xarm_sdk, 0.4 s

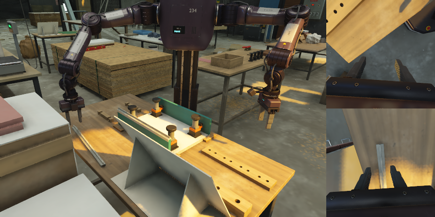R 453 -516 70, 0 0 -100, -74 67 0, 44. L 411 403 153, 0 0 -100, -98 -22 0, 68. Base. Camera 1382 137 625, -89 -18 -42, -20 98 1
right.set_servo_cartesian([453.3, -516.2, 69.9, -179.9, -0.1, -131.9])
right.set_gripper_position(341)
left.set_servo_cartesian([411.4, 402.8, 152.9, -179.8, 0.1, -77.4])
left.set_gripper_position(524)
base.move(0.0, 0.0, 0.0)

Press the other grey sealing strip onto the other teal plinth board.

right.set_servo_cartesian([522.1, -436.2, 58.0, -180.0, 0.0, -131.8])
left.set_servo_cartesian([412.3, 403.3, 152.2, -179.9, 0.0, -77.4])
base.move(0.0, -0.1, 0.0)
